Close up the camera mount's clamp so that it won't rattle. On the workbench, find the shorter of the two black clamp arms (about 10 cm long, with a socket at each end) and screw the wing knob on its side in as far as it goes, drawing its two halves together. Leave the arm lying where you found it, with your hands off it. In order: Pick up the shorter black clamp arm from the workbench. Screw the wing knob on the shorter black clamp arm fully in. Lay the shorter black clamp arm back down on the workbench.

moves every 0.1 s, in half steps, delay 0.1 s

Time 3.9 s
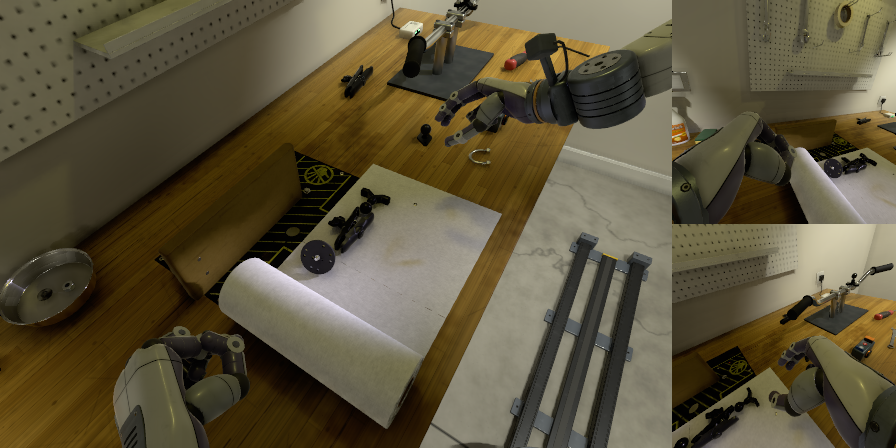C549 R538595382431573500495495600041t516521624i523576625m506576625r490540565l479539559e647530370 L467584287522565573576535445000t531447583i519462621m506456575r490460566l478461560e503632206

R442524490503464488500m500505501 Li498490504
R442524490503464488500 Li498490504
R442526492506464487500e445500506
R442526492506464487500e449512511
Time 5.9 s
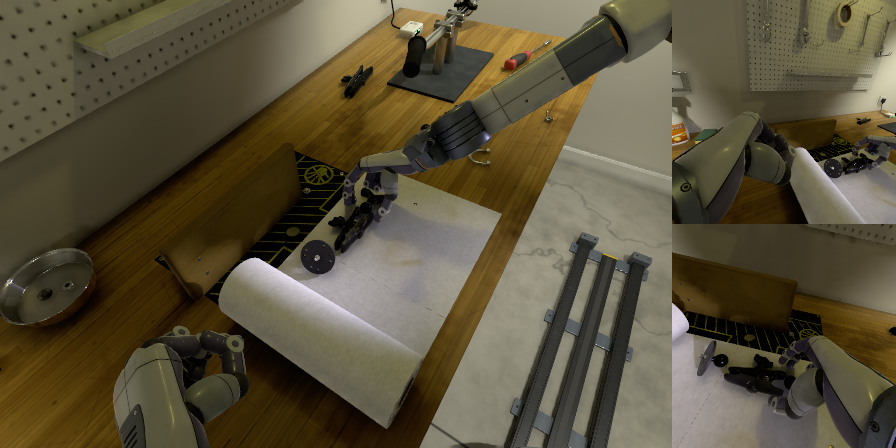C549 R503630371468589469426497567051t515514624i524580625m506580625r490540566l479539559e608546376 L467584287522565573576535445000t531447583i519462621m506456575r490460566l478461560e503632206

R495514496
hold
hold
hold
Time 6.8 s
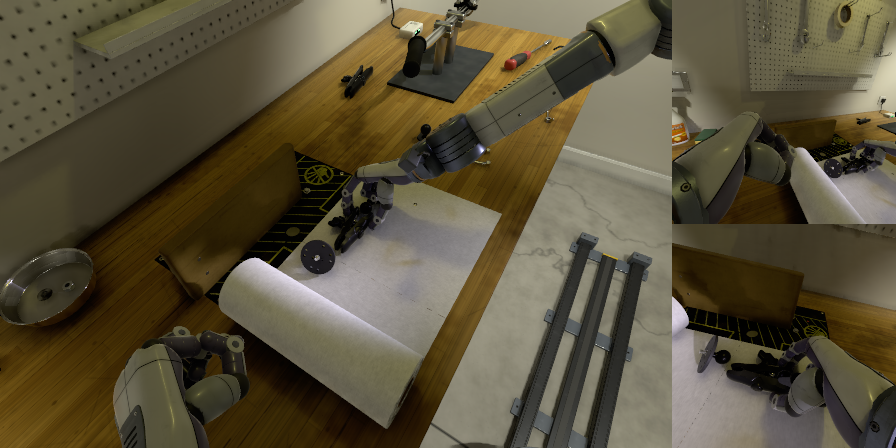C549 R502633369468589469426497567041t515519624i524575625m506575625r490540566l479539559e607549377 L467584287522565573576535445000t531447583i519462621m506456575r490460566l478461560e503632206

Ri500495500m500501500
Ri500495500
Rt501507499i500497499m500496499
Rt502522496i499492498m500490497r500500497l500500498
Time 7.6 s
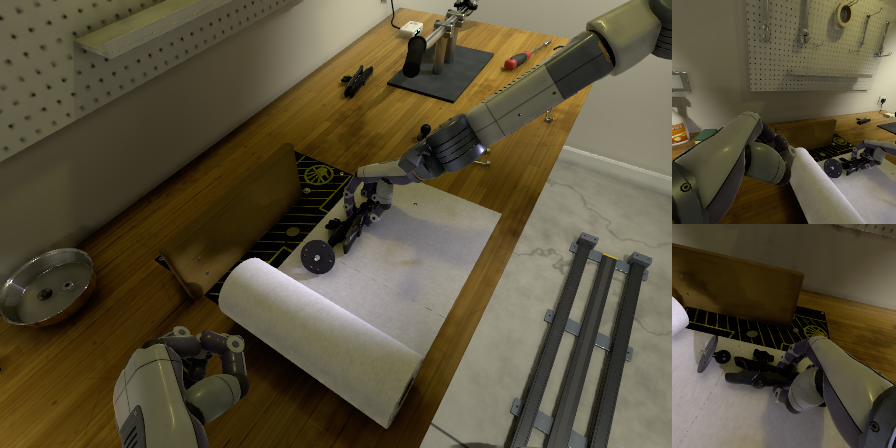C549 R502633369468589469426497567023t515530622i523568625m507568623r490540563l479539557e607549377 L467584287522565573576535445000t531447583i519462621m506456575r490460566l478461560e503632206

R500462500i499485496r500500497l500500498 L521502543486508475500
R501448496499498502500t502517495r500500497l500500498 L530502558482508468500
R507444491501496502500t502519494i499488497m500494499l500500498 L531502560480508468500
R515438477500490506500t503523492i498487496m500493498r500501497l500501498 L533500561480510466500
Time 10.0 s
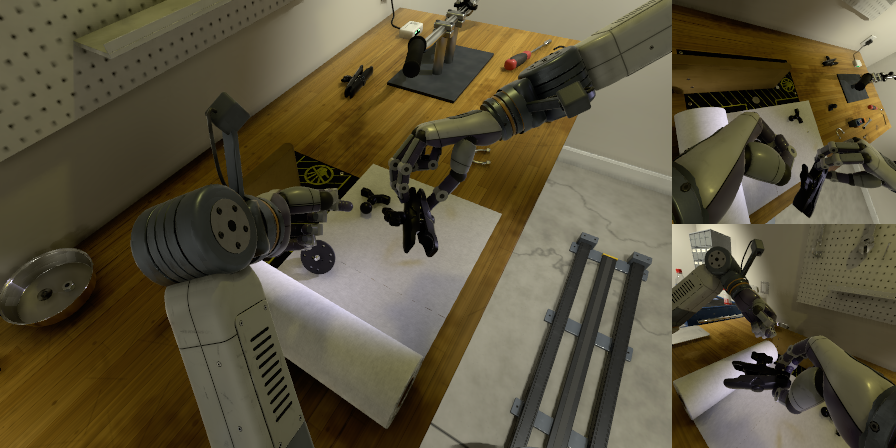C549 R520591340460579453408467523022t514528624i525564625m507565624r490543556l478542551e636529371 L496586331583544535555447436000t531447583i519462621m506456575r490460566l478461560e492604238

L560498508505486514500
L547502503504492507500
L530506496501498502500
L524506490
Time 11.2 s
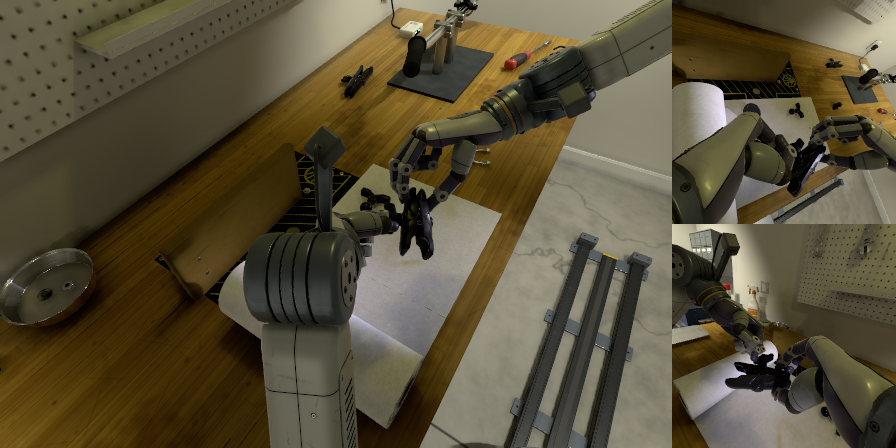C549 R521592340460579453408467523022t515528624i525564625m507564624r490543556l478542551e636529371 L509593327576550542564453439000t531447583i519462621m506456575r490460566l478461560e495615231

L494514523i497485505
L496506528i497483506
L500496531i497483506
L505486526t492508498i497482506
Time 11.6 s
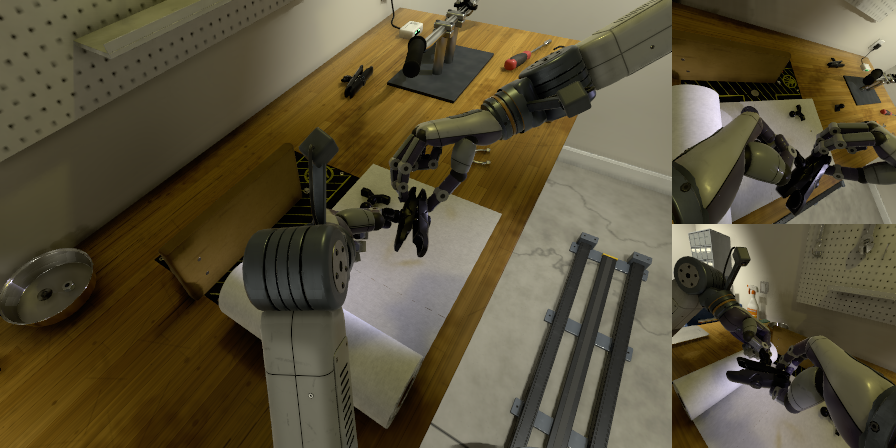C549 R521591341460579453409467523022t518527624i524565625m506563624r490543556l478542551e636529371 L507595332576550542564453439000t531446583i519461621m506456575r490460566l478461560e496615233

Rt502533486m500491496 L509478521i497481506
L509472511t492508498i497481506e486468506
L508470500t493508498i497480506e477464492
L507472489i497480506
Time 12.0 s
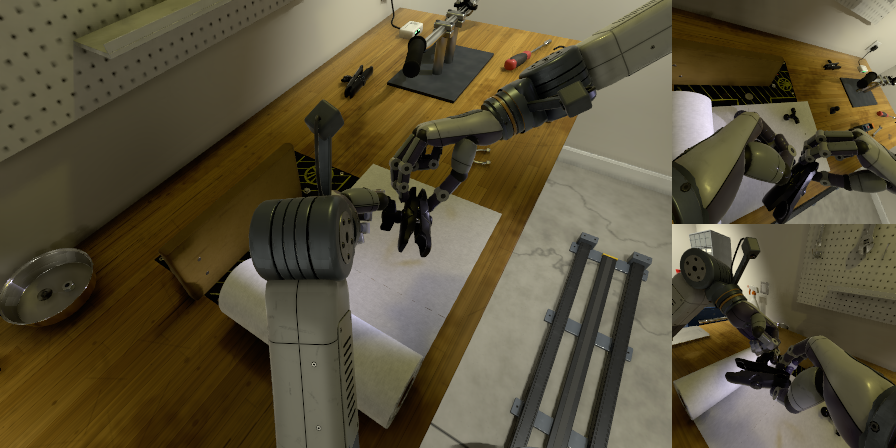C549 R521591340460579453409467523022t516528624i524565625m507564624r490543556l478542551e636529371 L509590336576550542564453439000t531445584i518458622m506456575r490460566l478461560e494609236

L506480485i497480505
L503490490i497479505
Rm499488495
Li497485504
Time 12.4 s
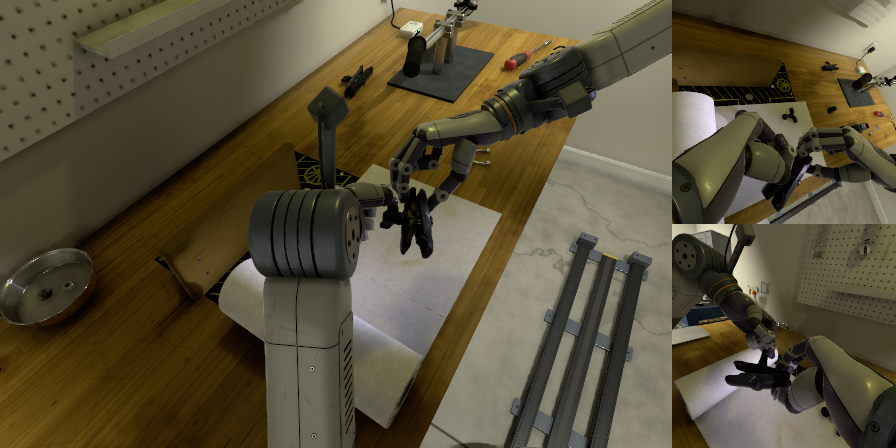C549 R521591340460579453409467523022t516528624i524565625m507565624r490543556l478542551e636529371 L510587334576550542564453439000t531445584i518456623m506456575r490460566l478461560e493608235

Li498490503
L501500498
L501496488i498489504
L502490478i498487504
L500494471
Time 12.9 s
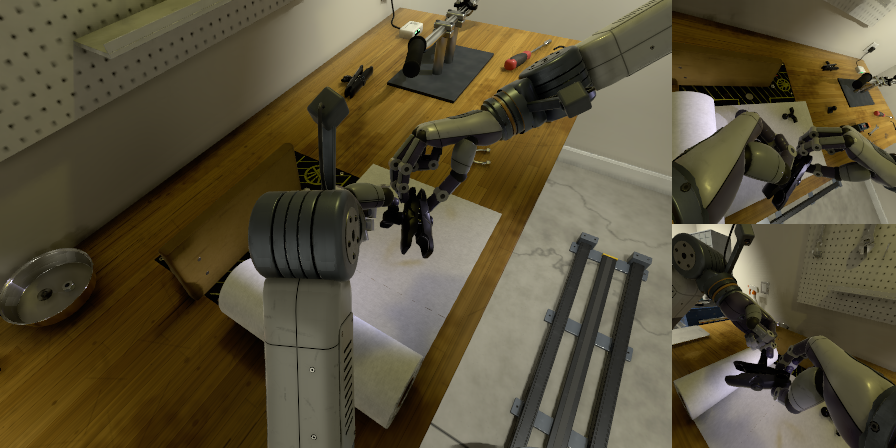C549 R521591340460579453409467523022t515528624i524564625m507565624r490543556l478542551e636529371 L510587333576550542564453439000t531446584i518458622m506456575r490460566l478461560e492608235

L498504470i497485505
L497514474i498488504
L495520482i498487505
L492526492i497485505
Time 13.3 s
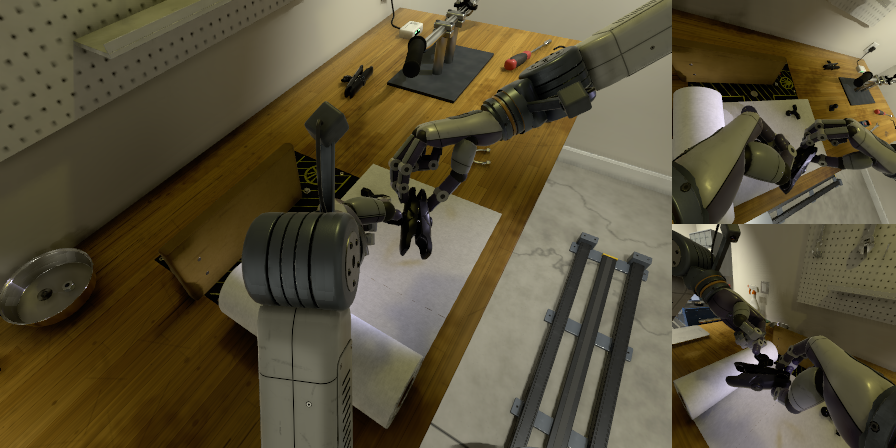C549 R521591340460579453408467523022t515528624i524565625m507565624r490543556l478542551e636529371 L510587327576550542565453439000t531445584i519462621m506456575r490460566l478461560e492609230

L492530500i498487505
L493528511i498486505
L494522521i498487506
Rt503533486i497480492m499489496 L498512529i497485506
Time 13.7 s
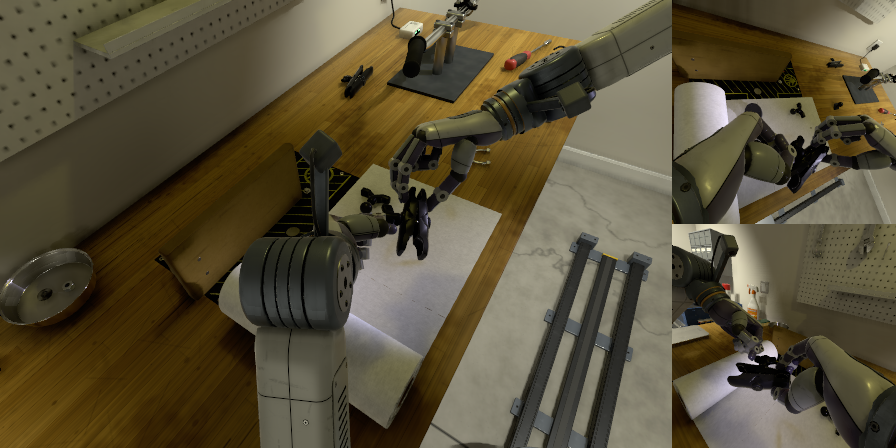C549 R521592341460579453408467523022t516528624i524565625m507564624r490543556l478542551e636529371 L508593327576550542564453439000t531445584i519464619m506456575r490460566l478461560e493613228

L500502531i497483506
L502492530i497483506
L507482527i496480508
Rm500491497 L511472520i496476509
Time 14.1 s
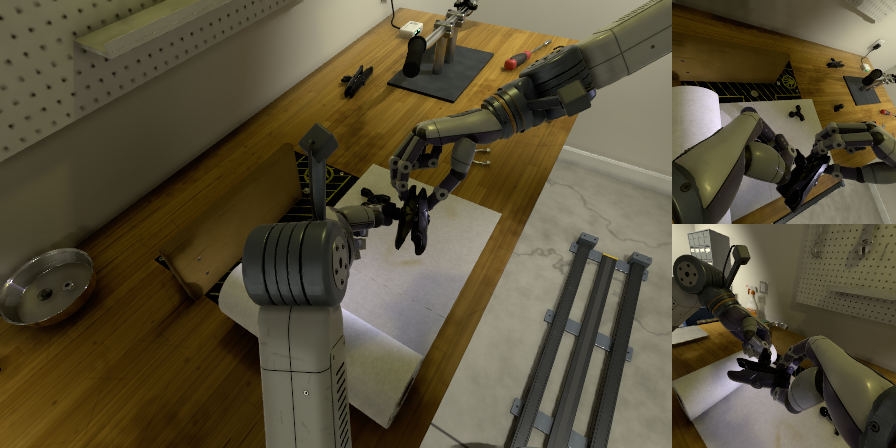C549 R521591341459579454409467524022t516527624i523564625m506563624r490543556l478542551e636529371 L508594332576550542564453439000t531445584i520466618m506456575r490460566l478461560e493612232

L512466509i496477507
L509468496i497481505
L506474485i497481505
L504484476i499494502
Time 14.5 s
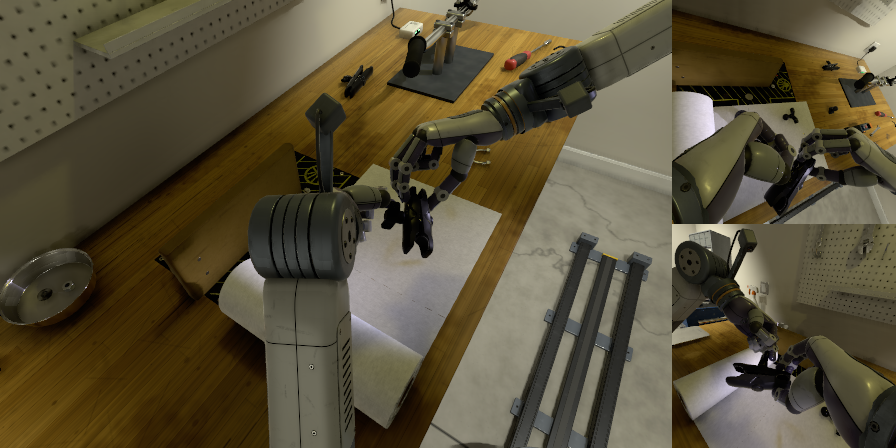C549 R521591340460578453409467523022t514527624i524564625m506565624r490543556l478542551e636529371 L510588334576550542564453439000t531446584i518457623m506456575r490460566l478461560e493608236

Ri497481493m499487495 L502490471
L498502470i499493502
L497512472i498491503
L495520480i498489504
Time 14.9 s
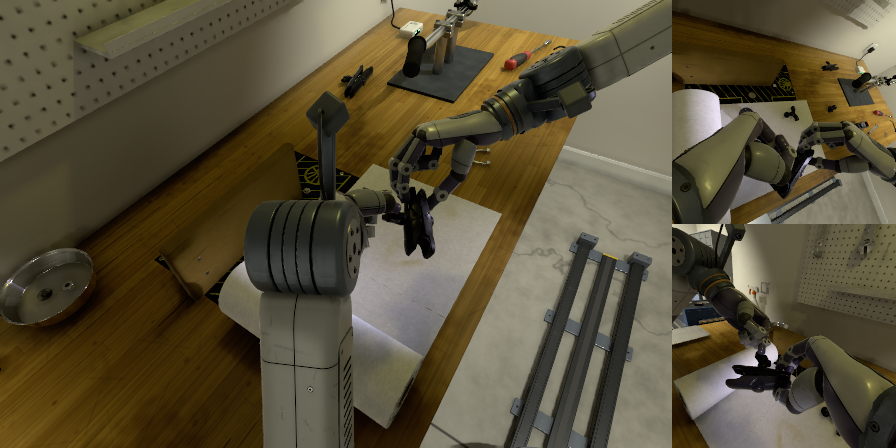C549 R521591340460579453409467523022t513527624i524564625m506566625r490543556l478542551e636529371 L510586329576550542565453439000t531447584i518459622m506456575r490460566l478461560e492608232

L493526488i498488504
L492530500i498487505
L491528510i498486505
Rt508533486 L495522519i497485505
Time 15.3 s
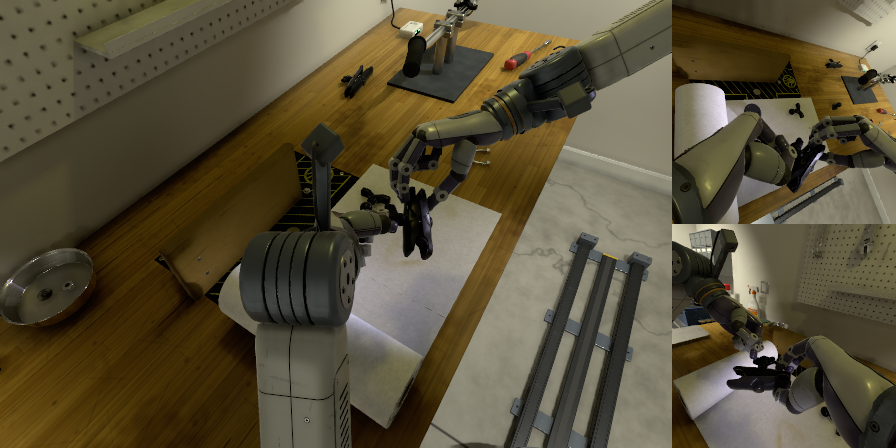C549 R521592340460579453408467523022t513527624i524564625m506566625r490543556l478542551e636529371 L509591326576550542564453439000t531447584i519460621m506456575r490460566l478461560e492612229

L497514526i497482506
L500504529i497481506
Rt505534486m500489497 L504494530i497480506
L507482527i497480506
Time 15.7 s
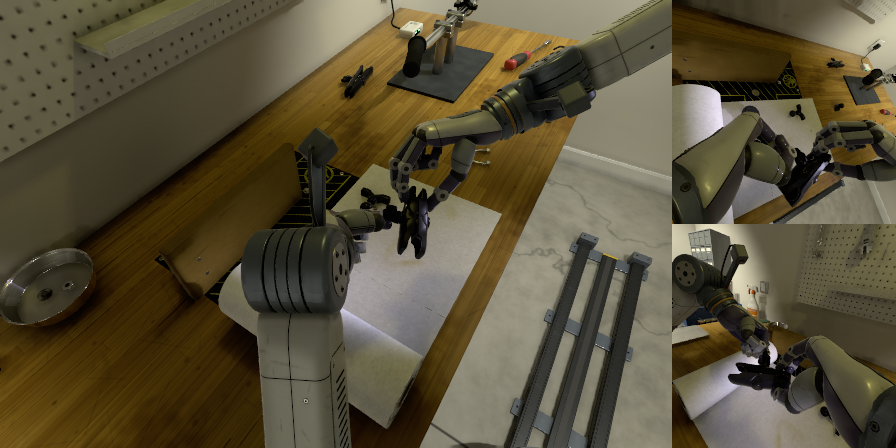C549 R521591341460579453409467523022t516527624i524564625m506564624r490543556l478542551e636529371 L508595331576550542564453439000t531447584i519460622m506456575r490460566l478461560e493613231

L507474521i497480506
L506474508i497480506
L506480500i497480505
L504484493i497478505
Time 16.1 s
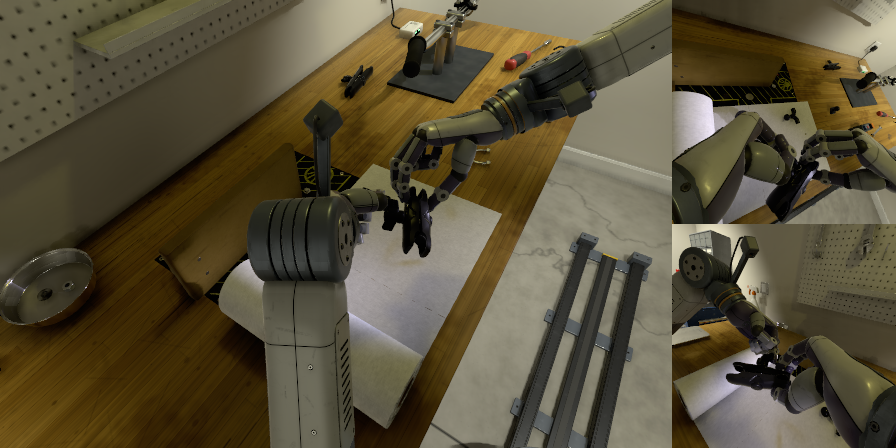C549 R521591340460578453409467523023t515527624i524564625m506565625r490543556l478542551e636529371 L509591335576550542564453439000t531446585i518457623m506456575r490460566l478461560e494609236

L502486492t491511497i496476505
L502494494t496505497i500498501
L501498498t497502498i501509499
Li502512498
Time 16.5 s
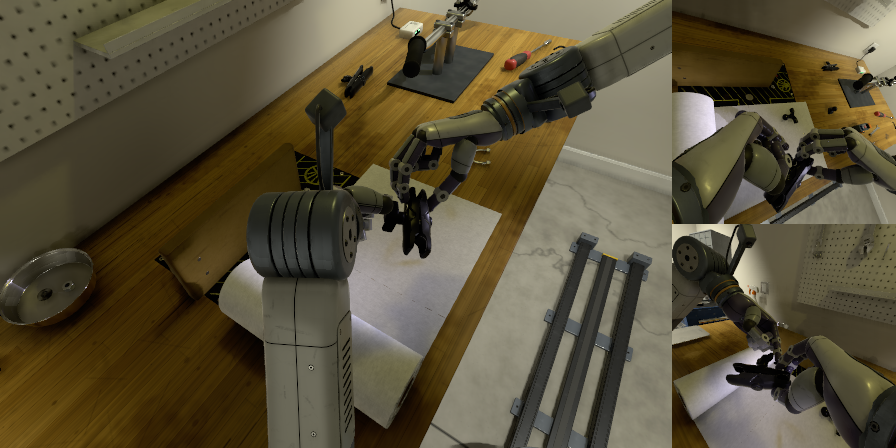C549 R521591340460579453409467523023t515527624i524564625m506565625r490543556l478542551e636529371 L510588334576550542564453439000t522455582i515435628m506456575r490460566l478461560e493608236

hold
Rm499488495 Li501507498
Li501507498
L501496496i501507498
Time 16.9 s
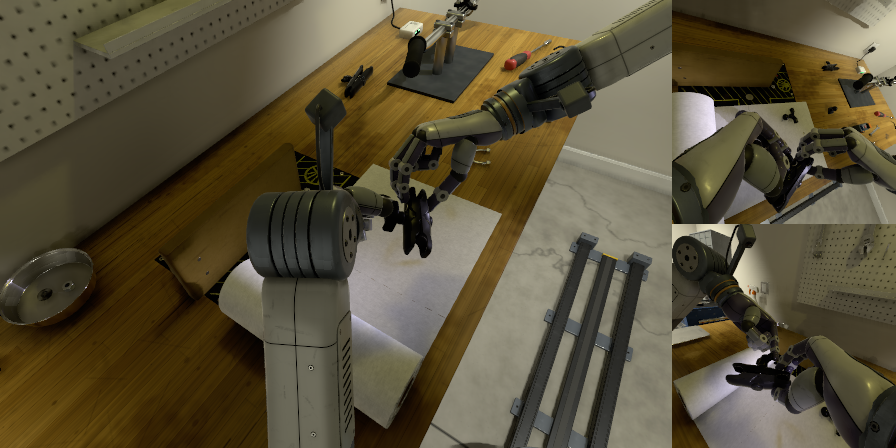C549 R521591340460579453409467523023t515527624i524564625m506565625r490543556l478542551e636529371 L510588334576550542564453439000t521456580i517446626m506456575r490460566l478461560e493608236

L502494494i501506498
L502492494i501507498
Rm500486494 L502492494i500505498
hold
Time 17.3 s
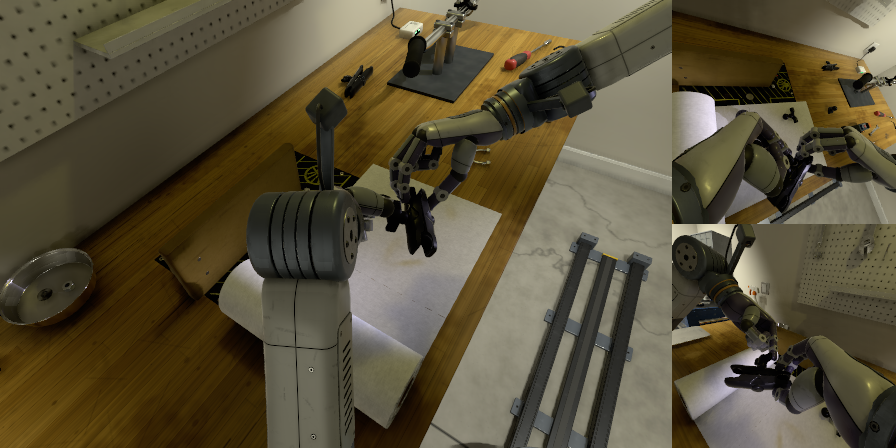C549 R521591340460578453409466523022t513528624i525563625m506566625r490543556l478542551e636529371 L510587333576550542564453439000t521456580i517448626m506456575r490460566l478461560e493608235

Li501506498
Li502511496
Li502512496
L498498499
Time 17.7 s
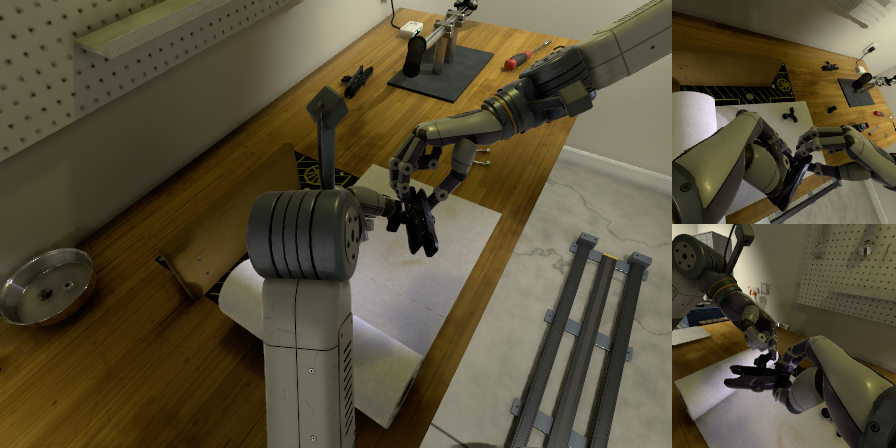C549 R521591340459578453409466523022t513528624i525563625m507566625r490543556l478542551e636529371 L510587333576550542564453439000t521456580i517448626m506456575r490460566l478461560e493608235

Rt509533486 L492508506i501508497
L484520514i501508497
L474518512
L468506504i501505498
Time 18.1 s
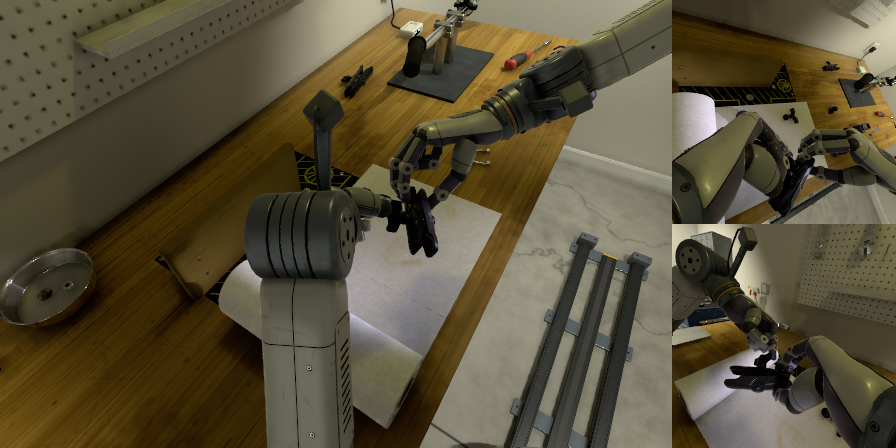C549 R521591340460578453409466523023t513527624i525563625m507566625r490543556l478542551e636529371 L508589334576550542564453439000t521456580i518455623m506456575r490460566l478461560e493608236

L451488482i500502499
R500500500 L435476457i500499500
R488514515499510498500 L429468435
R473532538498524493500 L435464420i500498501
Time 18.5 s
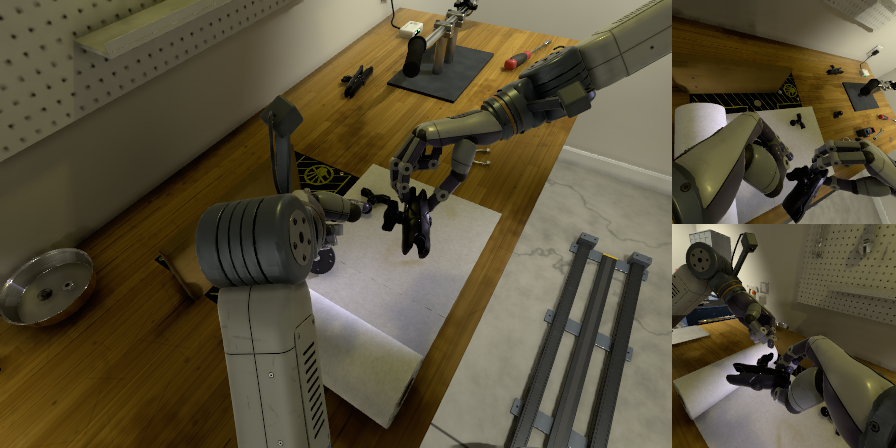C549 R520592341459579454409467524023t516527624i524564625m507565625r490543556l478542551e635531372 L497586329576550542564453439000t521456580i518456623m506456575r490460566l478461560e490605230

R466546555496532491500 L442464416
R466548563496534491500 L443464414
R467546559496532491500 L445464412i499498501
R466544557496534491500 L445464412i499498501
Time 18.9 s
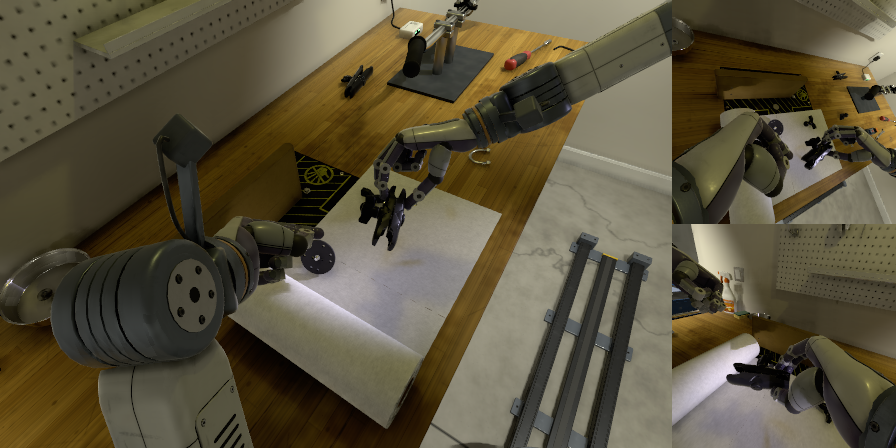C549 R513601353455581461414474544023t516527624i524564625m507565625r490543556l478542551e631546379 L484579312576550542565453440000t521456580i518454624m506456575r490460566l478461560e486601219

R465546553496532491500e457522507 L463476440
R465550553496532491500e448506500 L484490477
R470558548498530491500e448510500
R479564538498528493500e451516499
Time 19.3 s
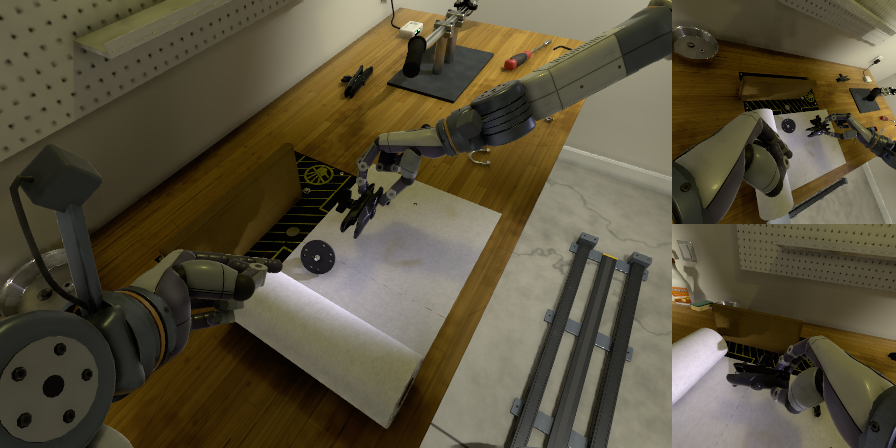C549 R506612364453583470425481564022t516527624i524564625m507565625r490543556l478542551e621549380 L477575301576550542564453439000t521456580i517452624m506456575r490460566l478461560e485599215

R488568520497524495500e458522501 L502502501
R496566505499518496500e465522501
R500544500499512498500e475512499
Re487498496
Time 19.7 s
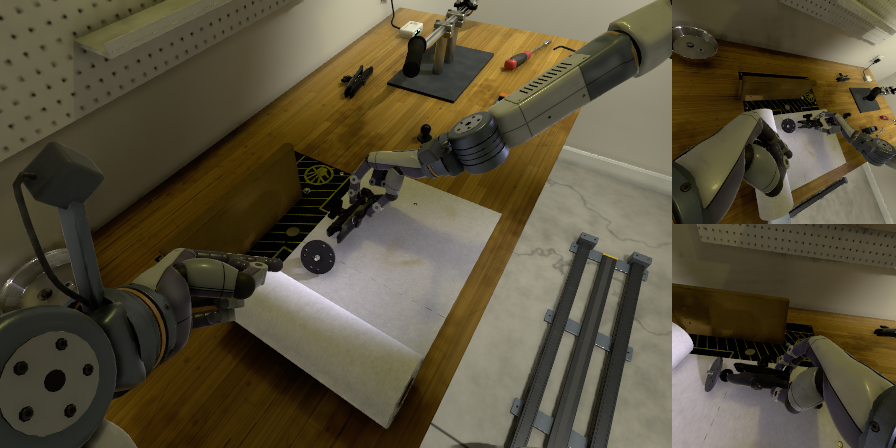C549 R504625368452584475435485574022t516527624i524564625m507565625r490543556l478542551e615552380 L478575301576550542564453439000t521456580i517452624m506456575r490460566l478461560e485599215

hold
hold
Rt505534486m499489496
R501504498499496502500
